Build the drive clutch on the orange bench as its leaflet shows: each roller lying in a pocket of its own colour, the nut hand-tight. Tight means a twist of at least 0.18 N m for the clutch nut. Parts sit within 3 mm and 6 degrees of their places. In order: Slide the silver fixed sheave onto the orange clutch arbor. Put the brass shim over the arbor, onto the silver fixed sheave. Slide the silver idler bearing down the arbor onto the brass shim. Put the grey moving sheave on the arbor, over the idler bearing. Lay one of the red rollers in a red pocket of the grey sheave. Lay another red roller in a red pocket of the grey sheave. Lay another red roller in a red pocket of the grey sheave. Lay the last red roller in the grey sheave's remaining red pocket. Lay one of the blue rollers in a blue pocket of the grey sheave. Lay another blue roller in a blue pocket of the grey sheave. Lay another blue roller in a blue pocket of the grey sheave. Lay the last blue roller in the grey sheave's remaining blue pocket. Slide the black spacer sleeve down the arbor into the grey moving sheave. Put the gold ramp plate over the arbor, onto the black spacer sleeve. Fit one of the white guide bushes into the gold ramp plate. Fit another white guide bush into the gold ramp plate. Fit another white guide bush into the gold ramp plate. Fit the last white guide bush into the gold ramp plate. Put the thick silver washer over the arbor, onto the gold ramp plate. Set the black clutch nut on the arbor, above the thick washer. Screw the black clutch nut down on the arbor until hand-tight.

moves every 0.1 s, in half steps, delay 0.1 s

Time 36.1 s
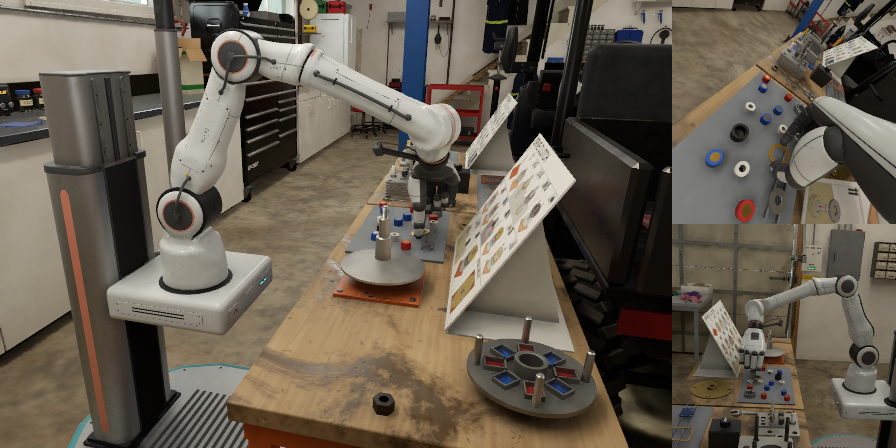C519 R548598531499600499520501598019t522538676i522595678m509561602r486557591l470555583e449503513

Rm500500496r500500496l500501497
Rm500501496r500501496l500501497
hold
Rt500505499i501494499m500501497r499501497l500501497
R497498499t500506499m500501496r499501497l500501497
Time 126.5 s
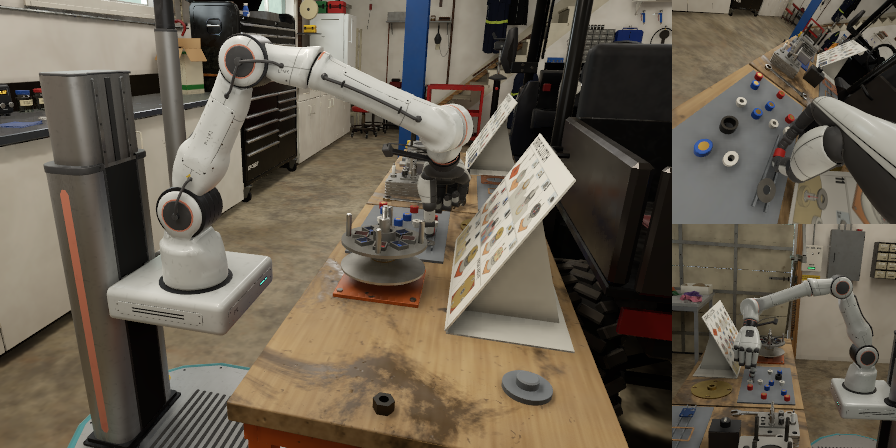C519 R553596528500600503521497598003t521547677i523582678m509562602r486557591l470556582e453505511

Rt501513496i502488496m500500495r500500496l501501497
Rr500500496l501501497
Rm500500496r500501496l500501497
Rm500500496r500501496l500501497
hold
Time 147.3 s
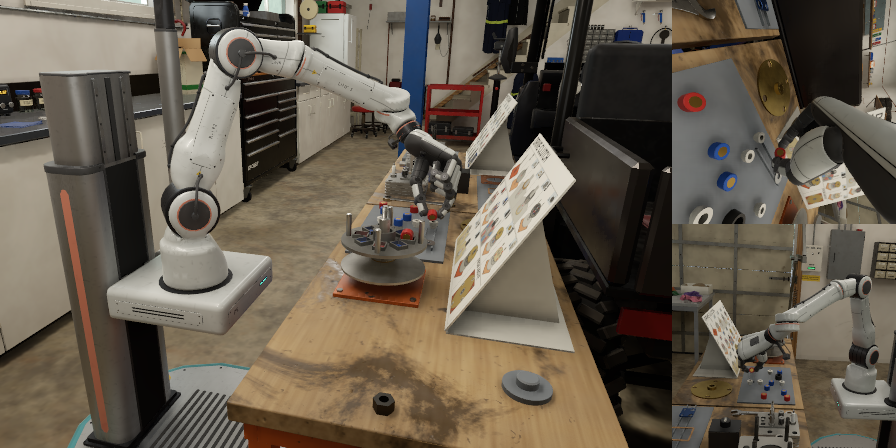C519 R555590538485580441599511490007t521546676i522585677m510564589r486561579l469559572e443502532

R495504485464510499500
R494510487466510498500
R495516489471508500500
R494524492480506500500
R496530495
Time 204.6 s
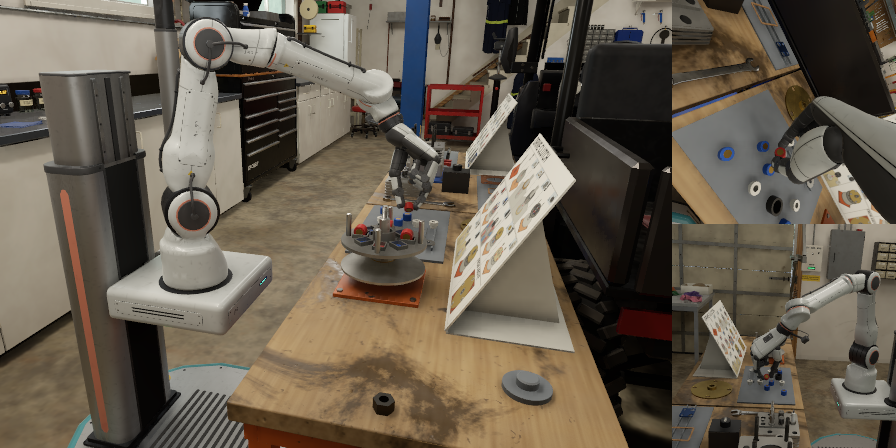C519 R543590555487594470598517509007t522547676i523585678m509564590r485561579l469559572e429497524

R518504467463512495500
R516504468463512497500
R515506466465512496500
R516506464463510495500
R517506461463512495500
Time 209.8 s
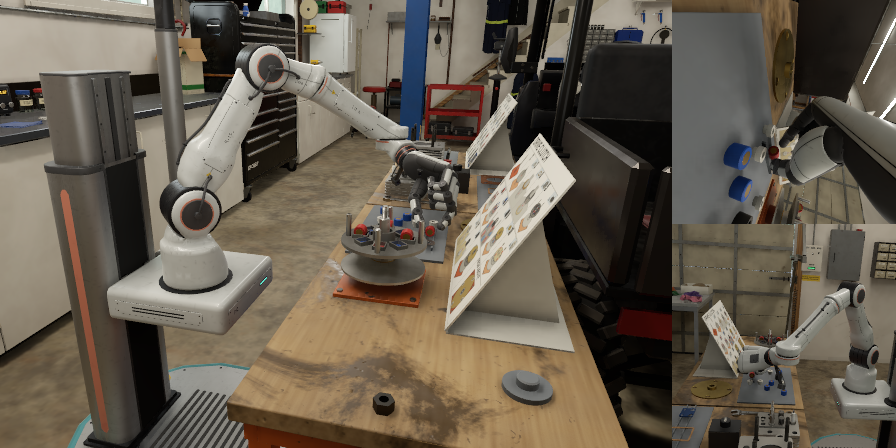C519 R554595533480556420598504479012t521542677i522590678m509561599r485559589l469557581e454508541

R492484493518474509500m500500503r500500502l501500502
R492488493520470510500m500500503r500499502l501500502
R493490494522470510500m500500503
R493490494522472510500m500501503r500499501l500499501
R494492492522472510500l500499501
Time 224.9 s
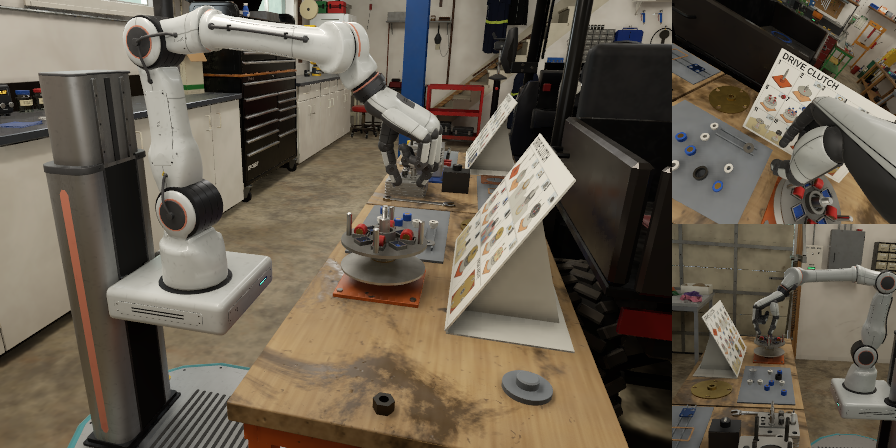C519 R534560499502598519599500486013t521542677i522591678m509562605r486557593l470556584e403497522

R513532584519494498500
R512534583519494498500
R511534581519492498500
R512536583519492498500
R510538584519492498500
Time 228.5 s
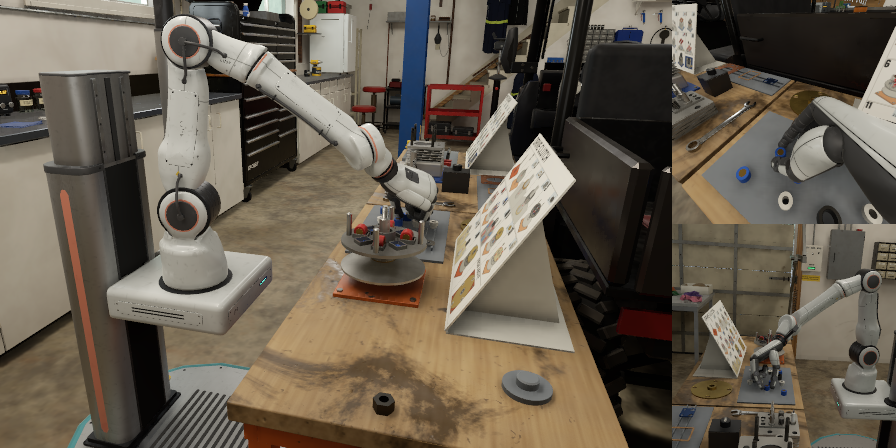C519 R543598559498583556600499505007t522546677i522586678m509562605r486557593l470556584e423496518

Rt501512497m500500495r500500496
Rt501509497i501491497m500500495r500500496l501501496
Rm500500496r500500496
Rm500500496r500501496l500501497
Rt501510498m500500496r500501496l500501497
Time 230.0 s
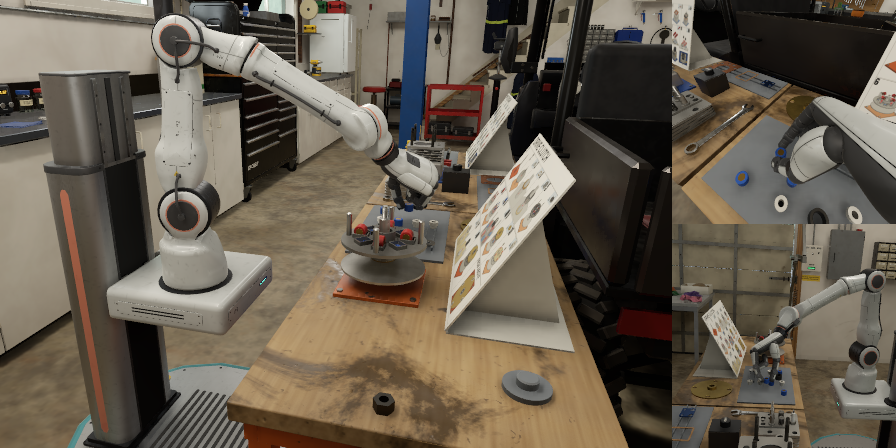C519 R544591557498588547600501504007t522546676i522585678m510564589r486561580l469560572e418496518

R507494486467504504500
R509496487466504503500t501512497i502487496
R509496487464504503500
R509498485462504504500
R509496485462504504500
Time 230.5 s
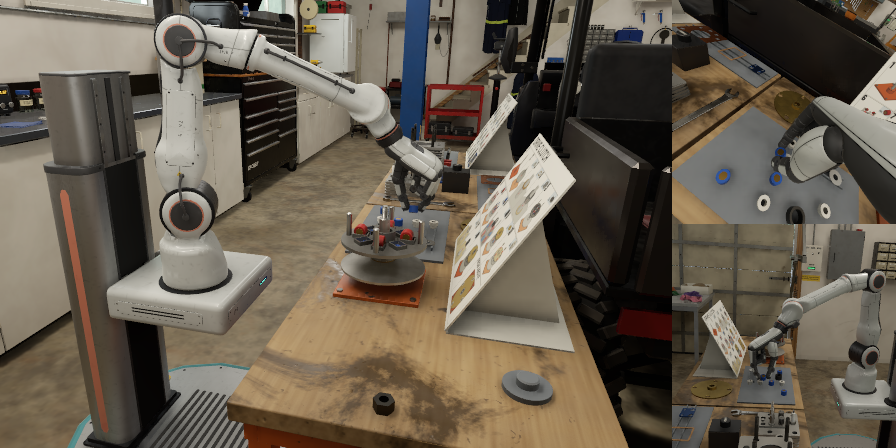C519 R546590552496598518600505498006t522547677i522586678m510564589r486561579l469559572e418496518

R509498485462504504500
R509500485462504504500
R509500485462504504500
R509500485462504504500
R509502485460504505500
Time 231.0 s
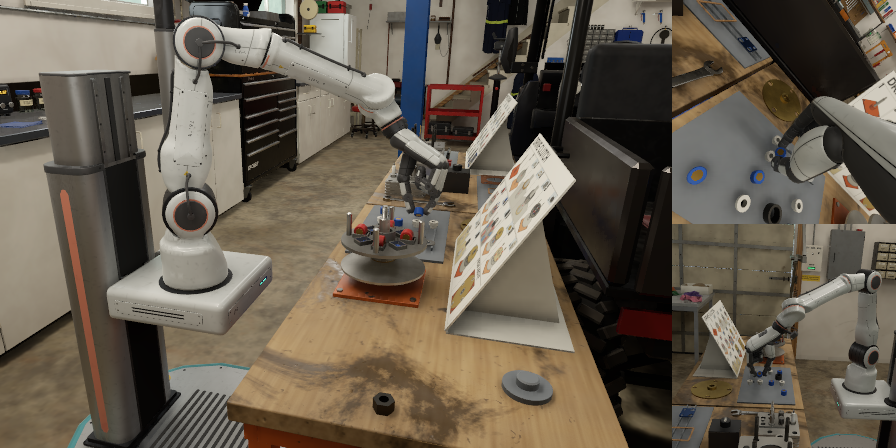C519 R549590547492599485599507492006t522547677i522586678m510564589r486561579l469559572e425496521

R509504485460504505500
R507504486462504504500
R507504486462504504500
R509504485460504505500
R508506483460504505500
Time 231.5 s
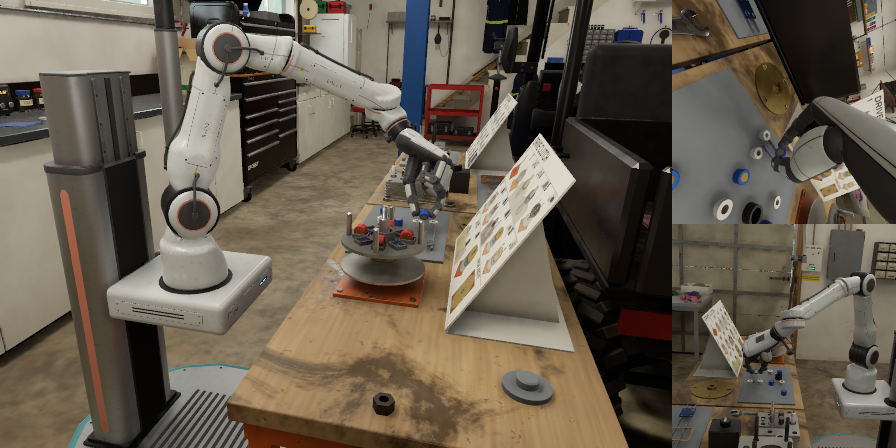C519 R551590541487587453599506485006t522547677i522586678m510564589r486561579l469559572e436499528

R508508483463504506500
R508508483463504506500
R508508483460504505500
R506512484465504505500
R505518487471504505500
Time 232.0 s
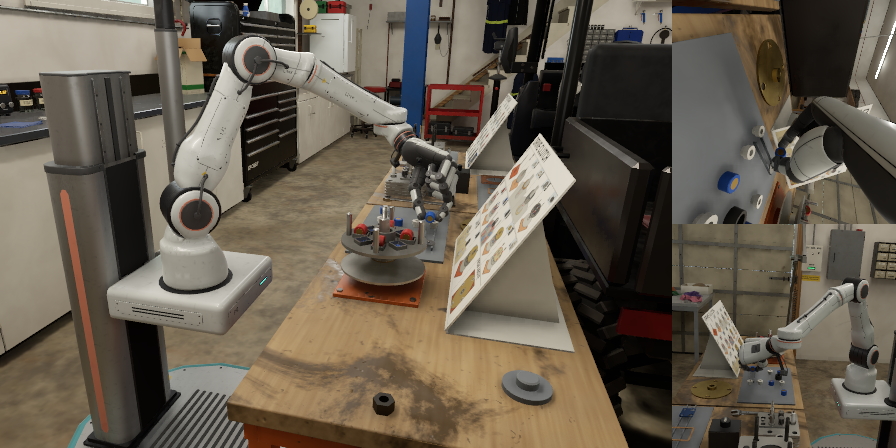C519 R554591535482566427598503479006t522547677i522586678m510564589r486561579l469559572e448505537

R502524490479502503500
R497528495
R497524497
Rt501508497i501491497
Rt500505498i500494498l501500501
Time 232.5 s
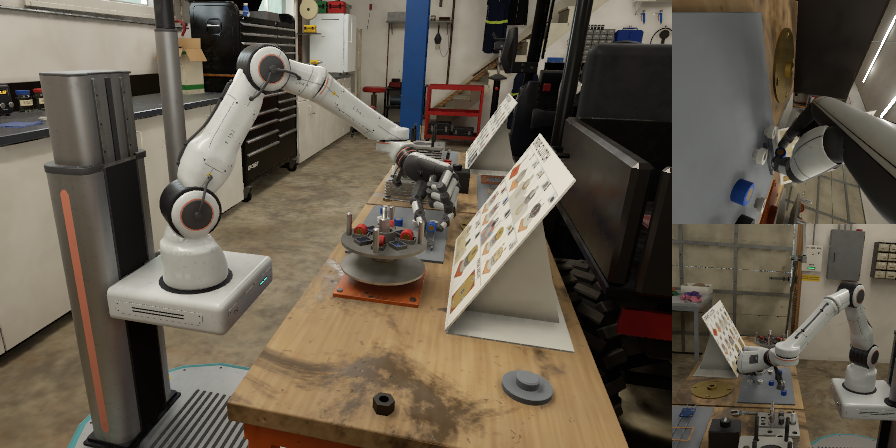C519 R554597533480556420597503477006t522547677i522586678m510564589r486561579l469559572e455509542

Rm499500502r500500501l501499502
Rm499499502r500499502
Rm500499502l501499502
hold
R497498497
hold
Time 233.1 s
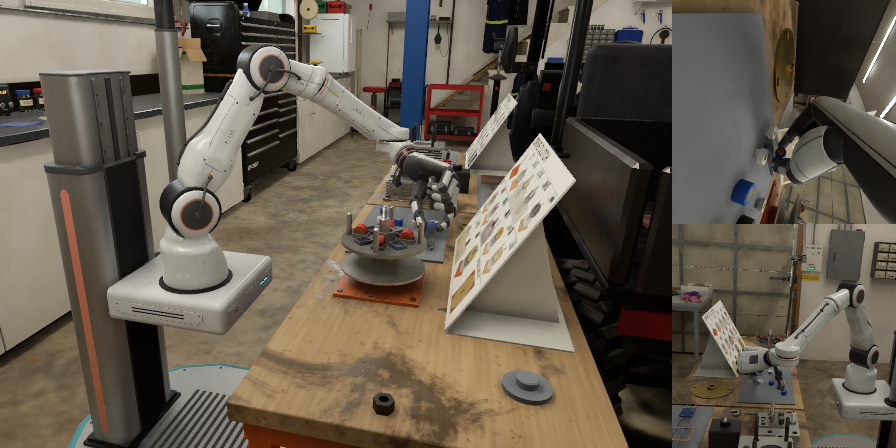C519 R554597533480557420597503477007t522546676i522586678m510563591r486560582l470558574e455509542

hold
hold
R499500498
R498504496
R497508497
R497508497
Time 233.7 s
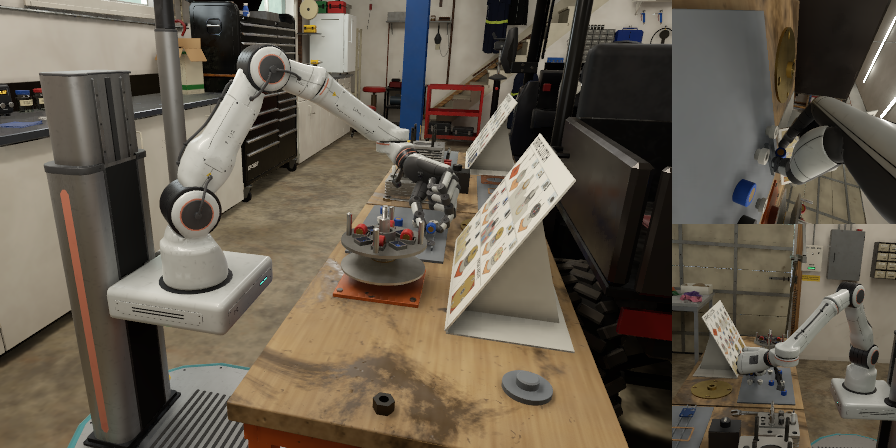C519 R554598533480557420597503477007t522546676i522586678m510563591r486560582l470558574e455509542

R497508499498500501500
R497508499
R497506499
R497498499
R499496498t501507499i501493499
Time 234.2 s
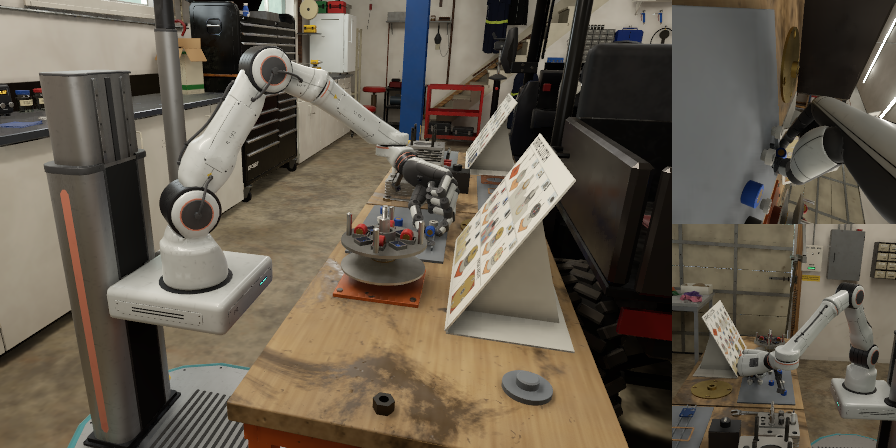C519 R554600533480556420597503477007t521546676i522585678m510563591r486560582l470558574e456510542

hold
Ri501493498m500501500r500501499l500501499
hold
hold
Rm499500499
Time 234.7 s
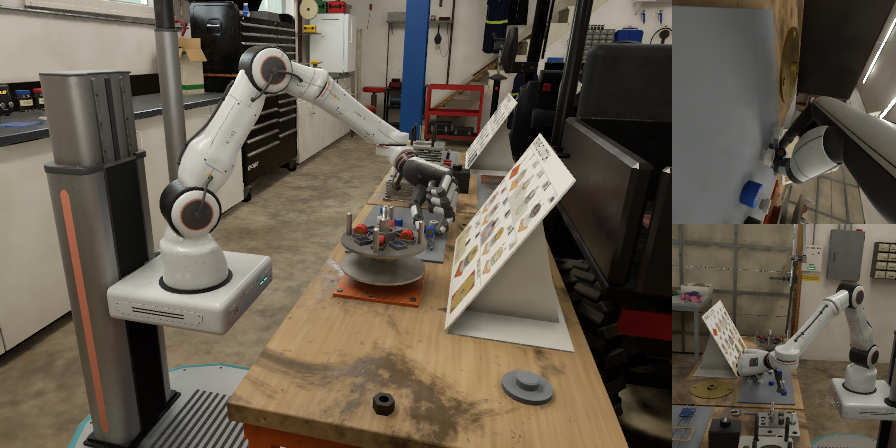C519 R554599533480556420597503477007t521546677i522585678m510564591r486561581l469559573e456510542

Rt500503499i500497499m500500499
Rt500499500i500501500m500499500
Rm500500501
Rt500499500i500502500
Rt500498500i499502500
Rt500497500i499503500
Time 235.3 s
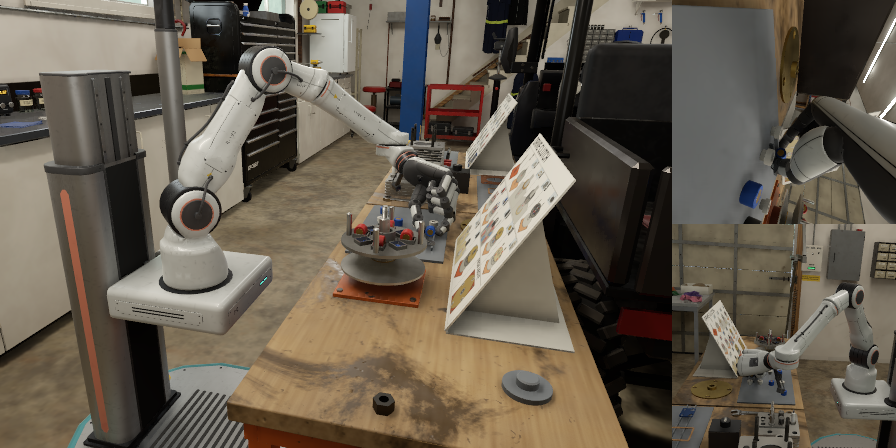C519 R554599533480556420597503477010t521544677i522587678m509563591r486561581l469559573e456510542

hold
Rt500499500i500502500m500500503r500499502l500498503
R497488499t500501500m500499507r499500505l501497504
R497470499m500501506r500497508l501496505
R497462497505494502500m499499509r500499506l501498507
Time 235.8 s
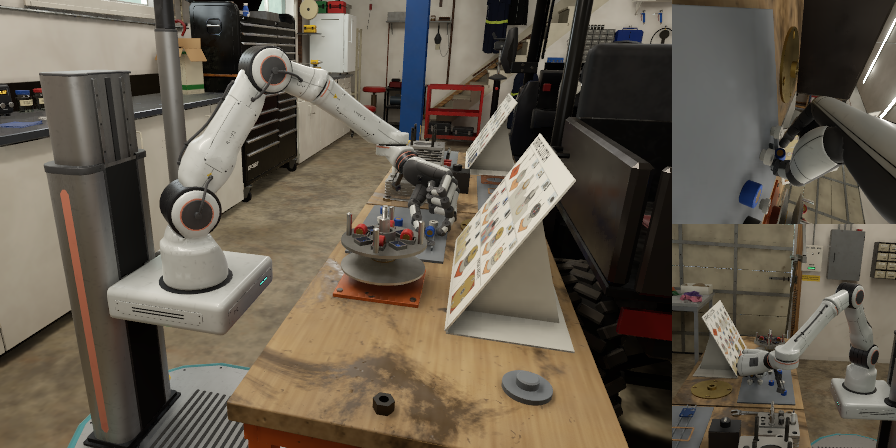C519 R554599533480556420597503477014t521542677i522590678m509563595r486560583l469557576e456510542

R494468496511484506500m499499507r500500503
R493478494515478509500r500500503l500501504
R494486496518474509500m500500503r500500503l500500502
R494490496520472510500l500500502
R493488494522470510500r500499502
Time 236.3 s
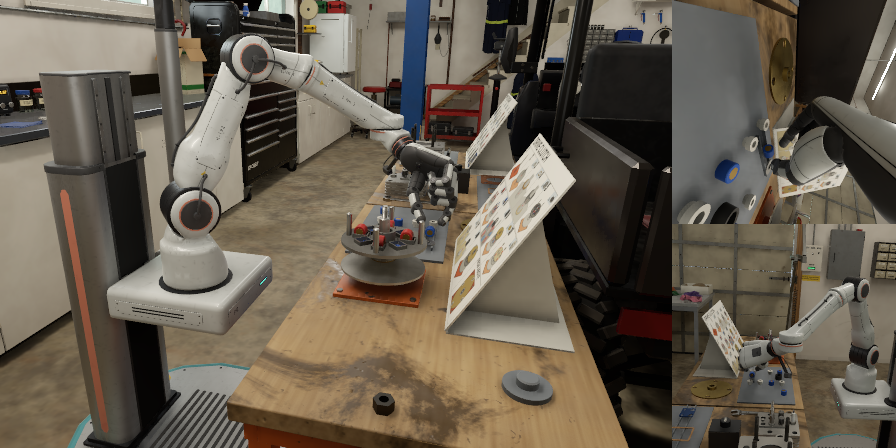C519 R554592532486561422599510490012t521543677i522591678m509562604r486559590l470555583e446503535

R493488494522470510500
R493490494522472510500r500499501
R495492494523472511500r500499501
R494490492523470511500
R494490492522470510500
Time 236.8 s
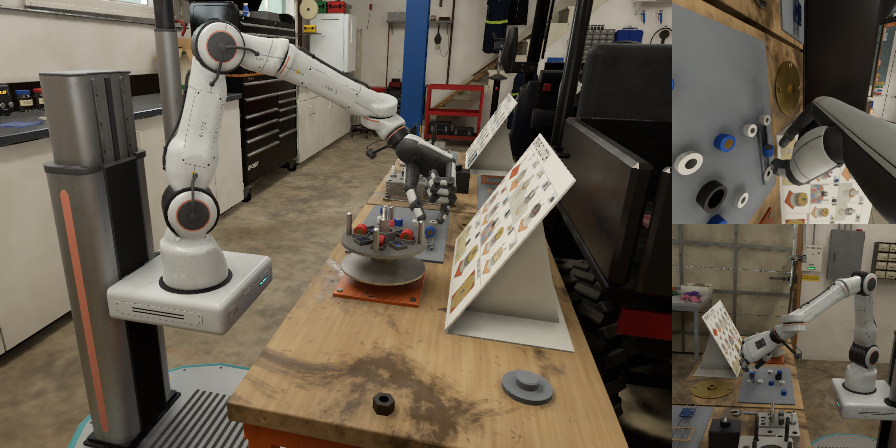C519 R553591532500575434595520523012t521543677i522591678m509562605r486557593l470555584e433498525

R494490492522470510500
R496492491523472511500
R498492490523472511500
R498494492522472510500
R498498492520472510500
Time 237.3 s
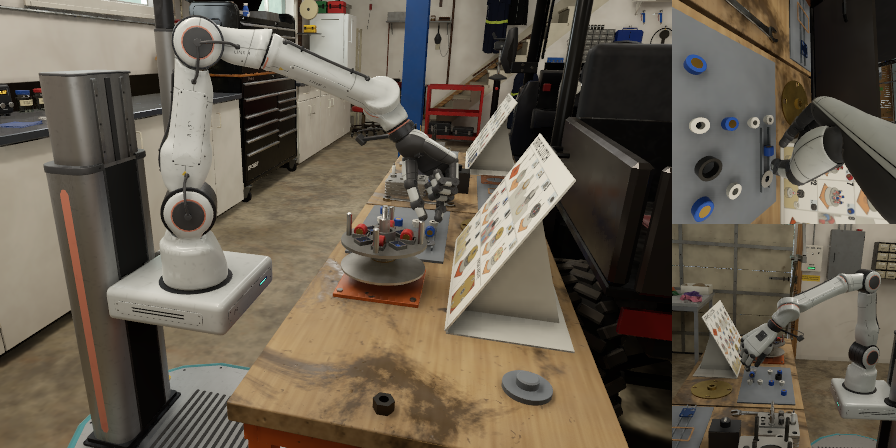C519 R552589530508586450582522553012t521543677i522591678m509562605r486557594l470555584e425496520

R499502494521472512500
R499502494521472512500
R499502494523472511500
R499502494523470511500
R501502493521470512500
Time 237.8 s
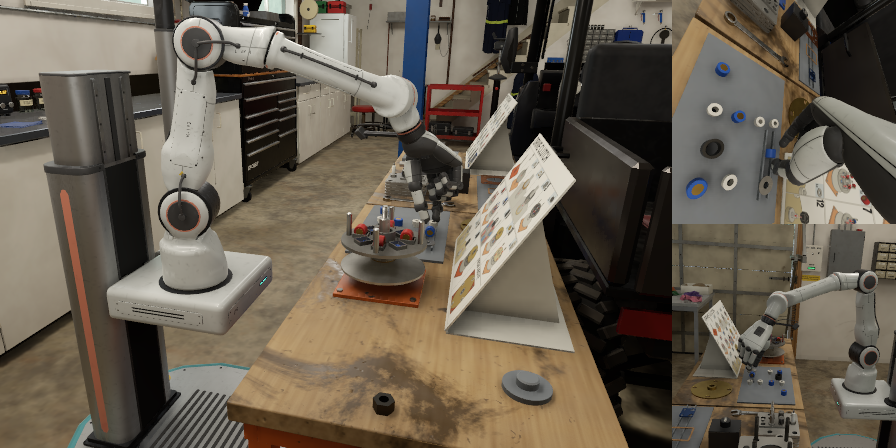C519 R552590530511595469562518576012t521543677i522591678m509562605r486557594l470555584e429497518

R502502495521472512500
R500504496521472512500
R499504494521470512500
R499502494521472512500
R500502496519474513500
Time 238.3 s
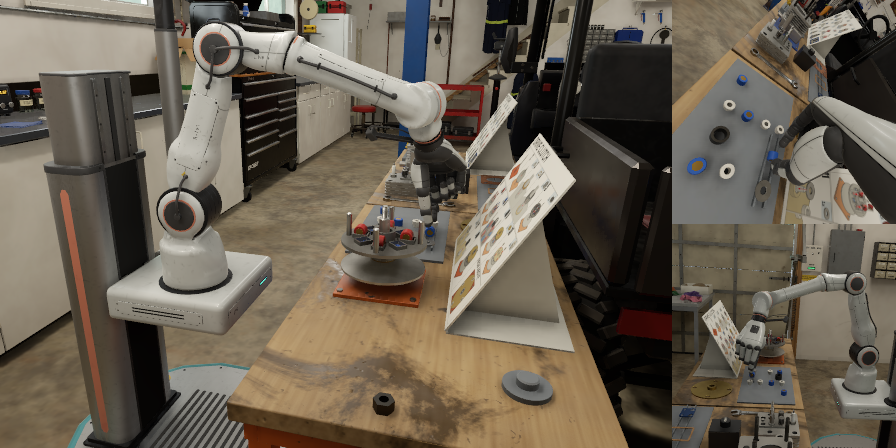C519 R553591529507599490537507593012t521543677i522591678m509562605r486557594l470555584e441500515

R500504496514480511500
R501504497510486508500
R499500498507492506500
hold
hold
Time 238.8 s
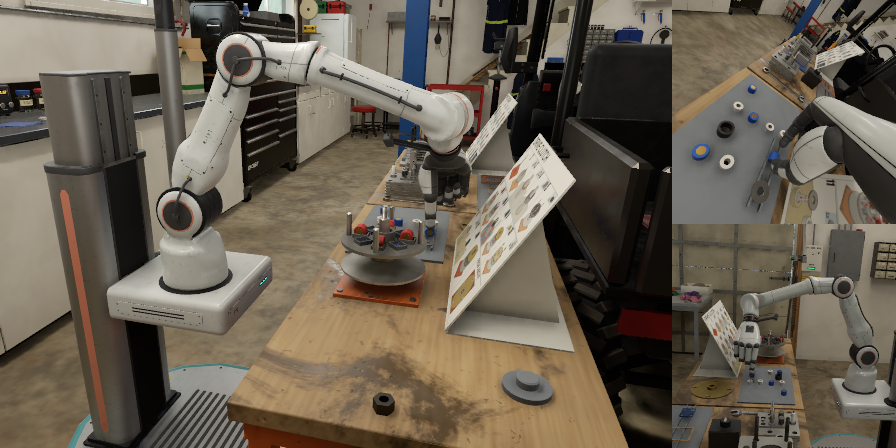C519 R553591529500600502520498598012t521543677i522591678m509562605r486557594l470555584e452504511

hold
hold
R497502499
R497504499
R499508498
R498512496
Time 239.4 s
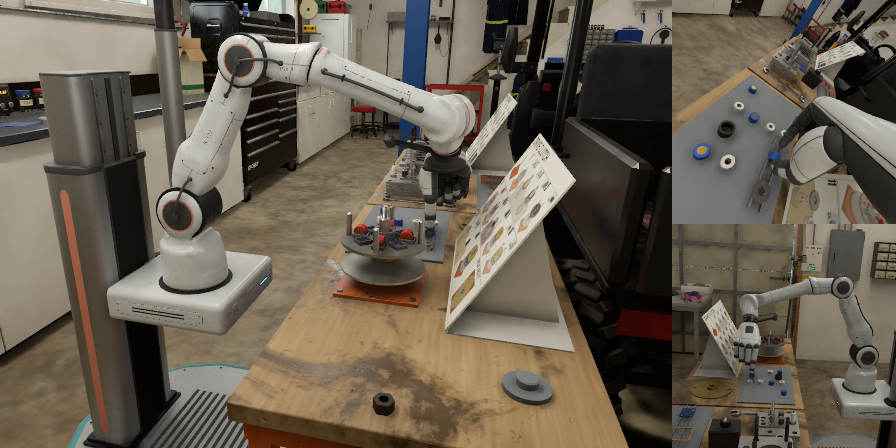C519 R553592529500600503520498598012t521543677i522591678m509562605r486557594l470555584e453504511

R498514496499500498500
R500512496
R499506498
R499504498
hold
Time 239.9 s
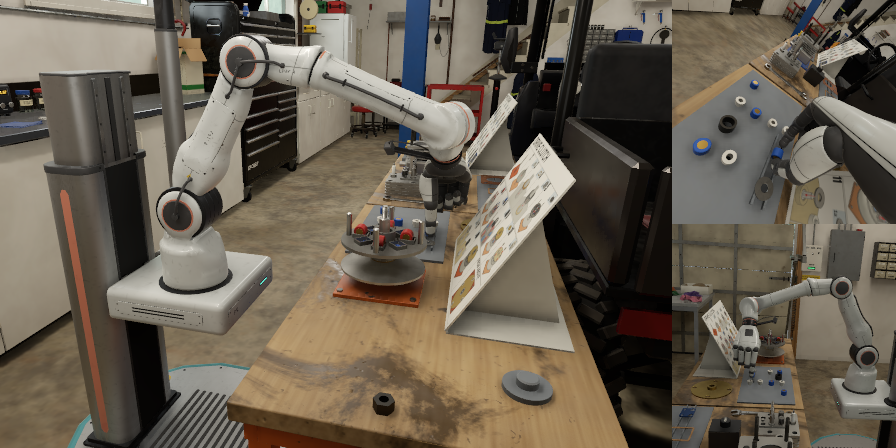C519 R553596528500600502520498598012t521543677i522591678m509562605r486557594l470555584e453505511

hold
hold
Rt500506500i500495500
hold
Rt500506500i500494500
Rt500506500i500494500
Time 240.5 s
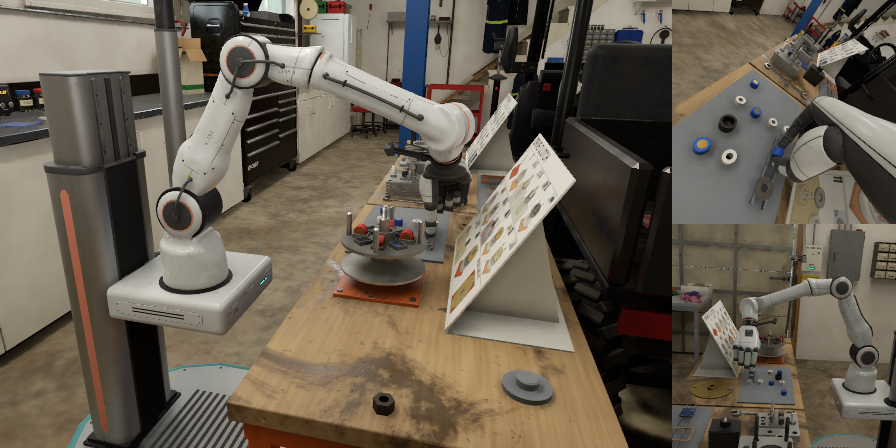C519 R554596528500600502520498598005t521548677i522586678m509562605r486557594l470555584e454505511

Rt500501500i500497500
Rt501505498i501495498m500500499r500500499
Rt501510496i502491496m500500496r500500496l501501497
Rt501514496i502488496m500499495l501501496
Rt501513496m500500495r500500496
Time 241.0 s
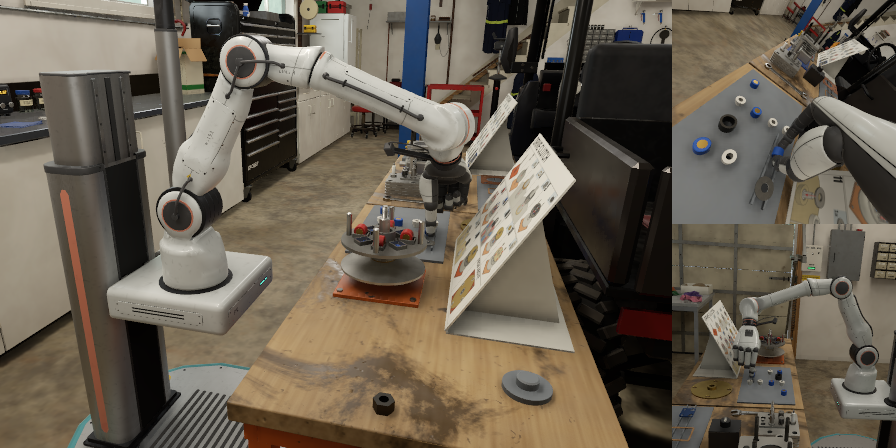C519 R554596528500600502520498598003t521549677i522584678m509562604r486557593l470555584e454505511

R497498499m500500495r500500496l501501496
Rm500500496r500500496
Rm500500496r500501496l500501497
Rm500500496r500501496l500500497
hold
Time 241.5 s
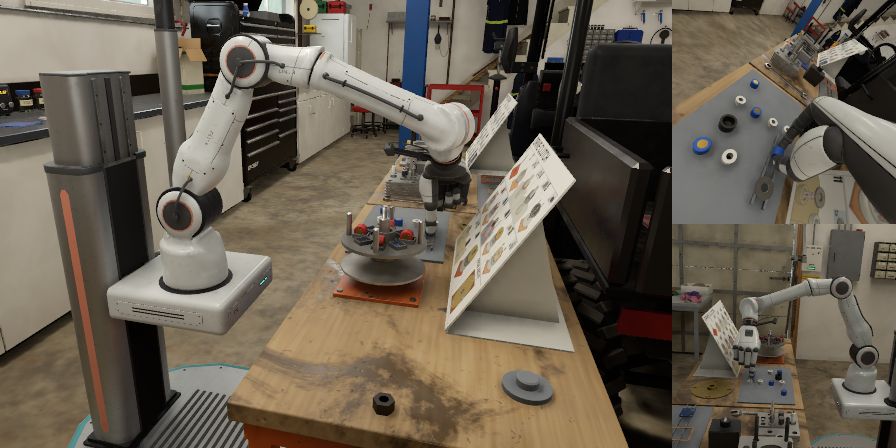C519 R553596528500600502520498598002t521550676i522584678m509562596r486557585l470557577e453505511

Rm500500496r500501496l500501497
R497486499
R497468499m500501496r499501497l500501498
R496448491503504501500i502488496m500501497r499502498l500501498
R490434478505510506500
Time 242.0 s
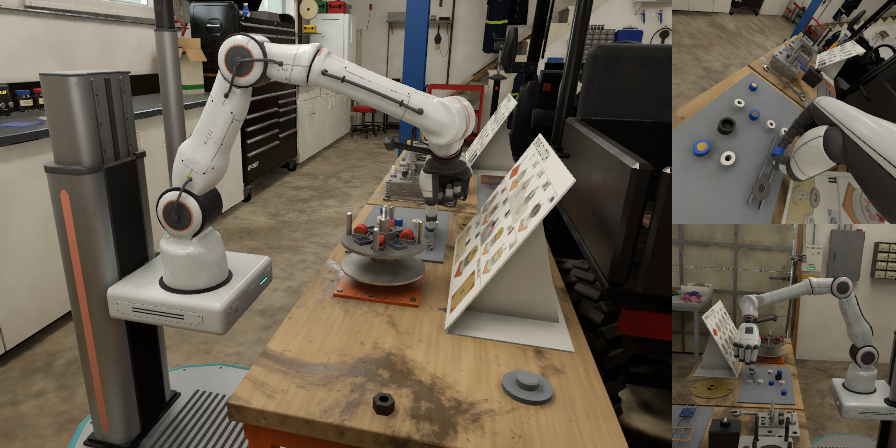C519 R553593528501600502520498598002t521550676i522584678m509563591r486558581l470558574e453505511

R484434461507518510500
R477442447510526513500r500502499
R473448437512530516500
R472448436512530516500
R472450436512530516500
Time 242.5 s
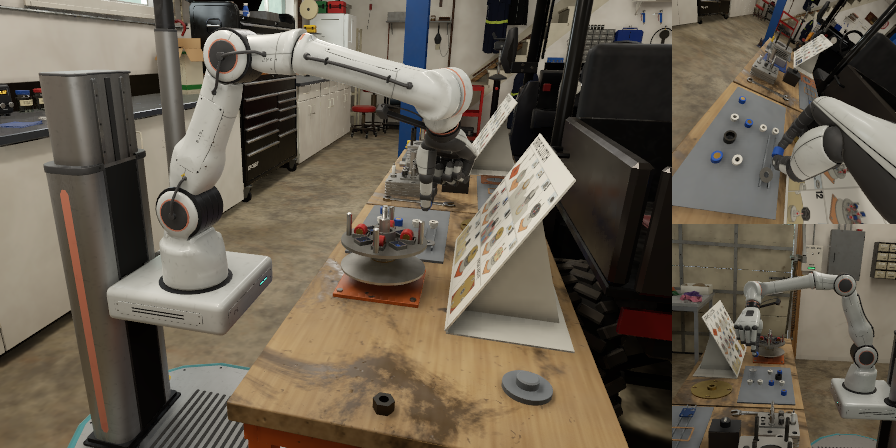C519 R548575515491599512542492591003t521550676i523584678m509564589r486561579l469559572e447502508

R472450436512530516500
R475450437510530517500
R475448437510530517500
R474454435511528515500
R475468428509524514500
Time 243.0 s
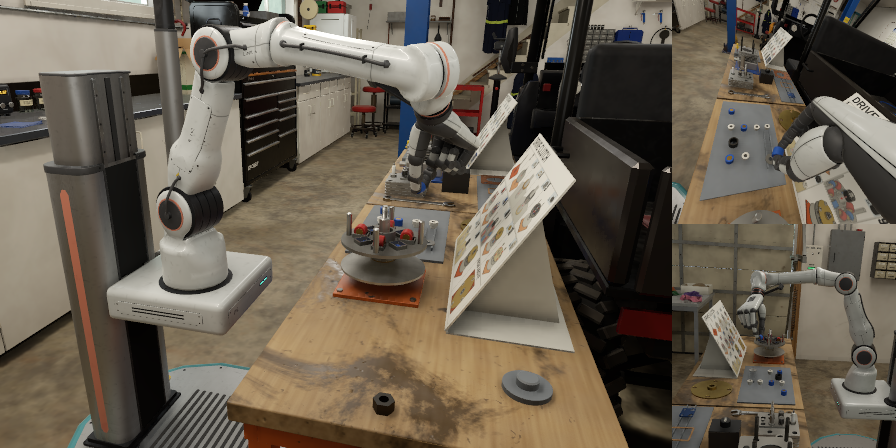C519 R541563501483595526565491576003t521550676i523584678m509564589r486561579l469559572e442501504

R474480420509520514500
R472492411508518512500
R475498408504516509500
R477500407504514509500
R473498404507514510500
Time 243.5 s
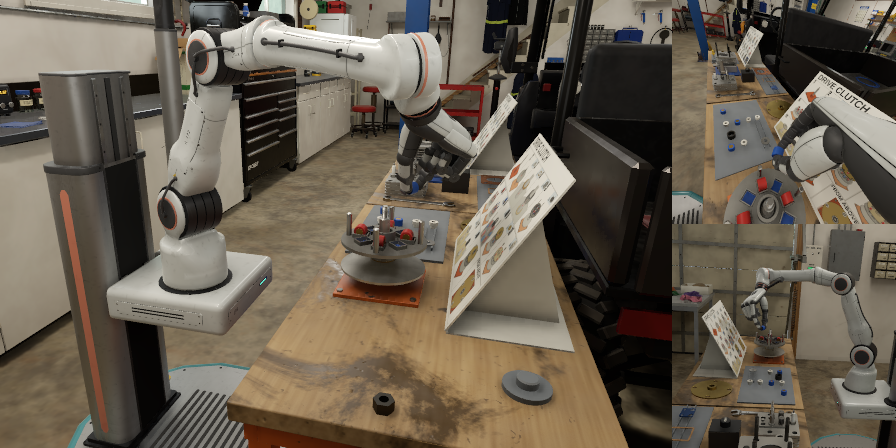C519 R534557477480590538581493559003t521550676i523584678m509564589r486561579l469559572e442503496

R473500404507516510500
R476510414504514509500
R480524432503510507500
R485544458503506505500
R491560486t502512496
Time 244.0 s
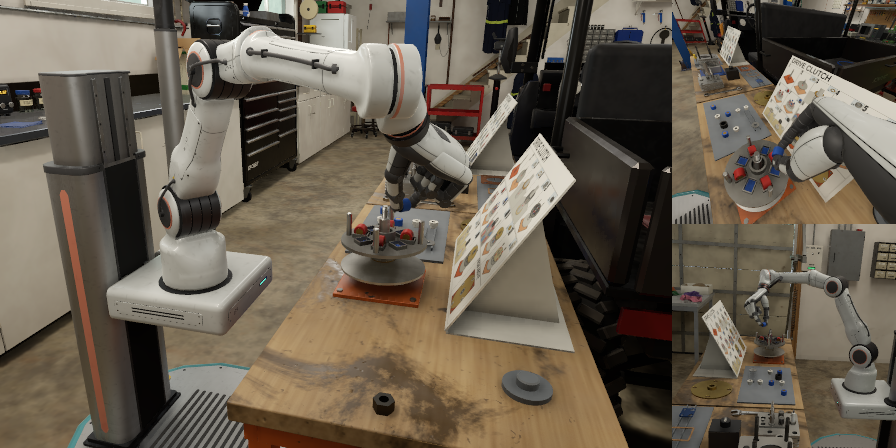C519 R528560455479586546588496548003t521550676i523584678m509564589r486561579l469559572e445508484

R495562503498500501500
R496548506
R495526504
R497510503
hold
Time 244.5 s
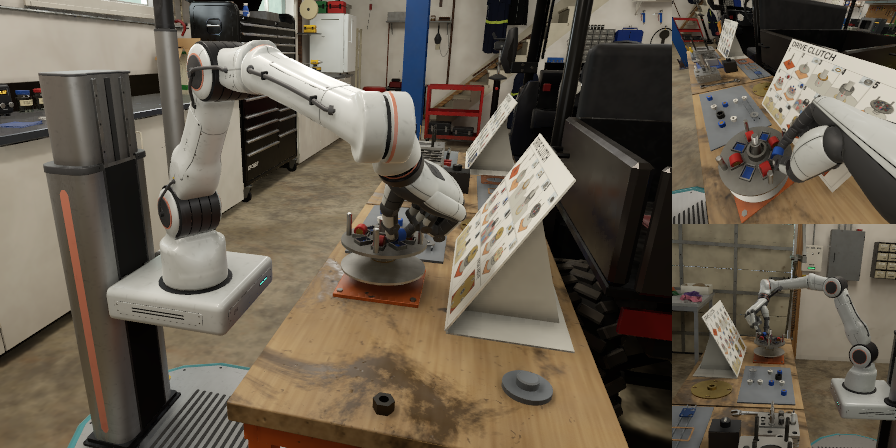C519 R527573455479586546588497547003t522550676i523584678m509564589r486561579l469559572e445509483

hold
hold
hold
hold
R499498503
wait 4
R499502503
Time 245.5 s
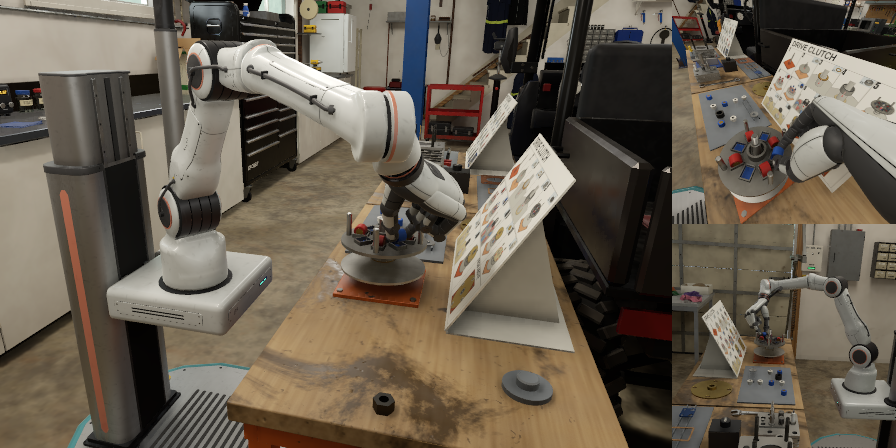C519 R527573455479586546588497547003t522550676i523584678m509564589r486561579l469559572e445509483

R499504503
R499504503
R498502501
R498502501
R498502501
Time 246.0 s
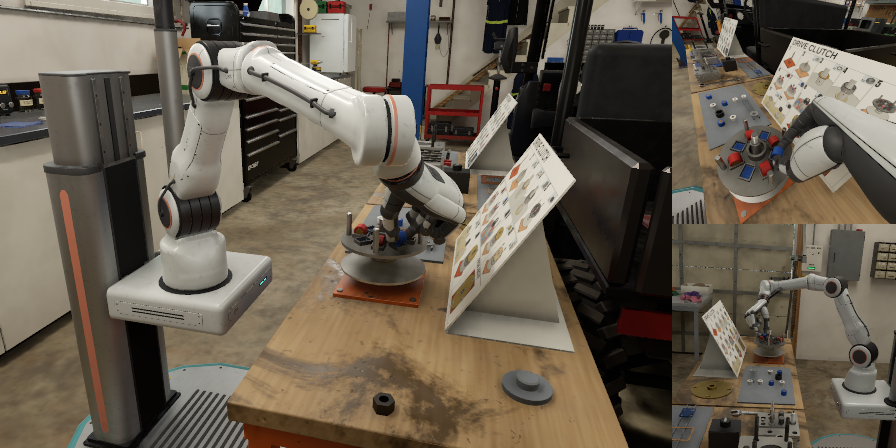C519 R527574455479586546588497547003t522550676i523584678m509564589r486561579l469559572e445509483

R499504503
Rt503512497
hold
hold
R496498502t501506498i501494498
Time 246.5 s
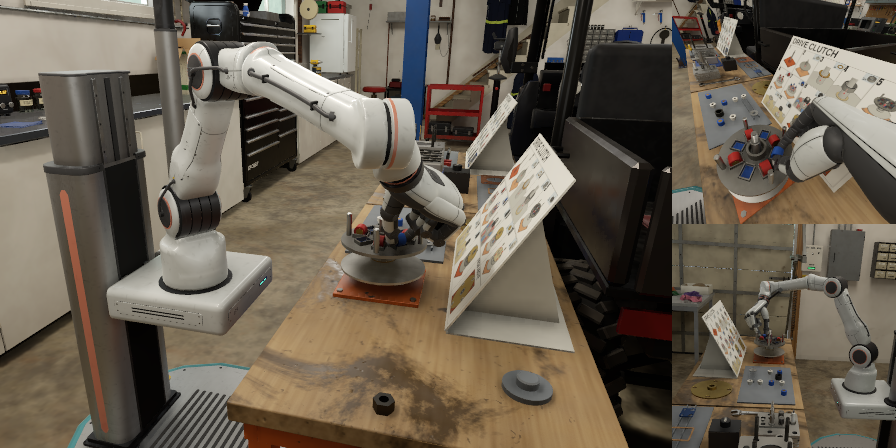C519 R527575455479586546588497547003t522549676i523583678m509564589r486561579l469559572e445509483

Rt499500500i500501500
R498498501t499499500
Rt500499500i500501500
R499492498
R501482493
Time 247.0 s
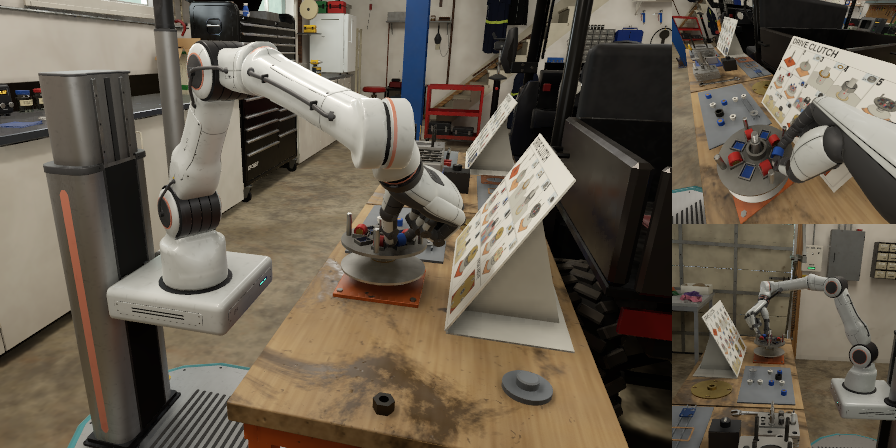C519 R527575455479586546588497547006t522548677i523585678m509564589r486561579l469559572e445509483

R502470490
R504456489
R502446490
R501442493t500500499
R499452498
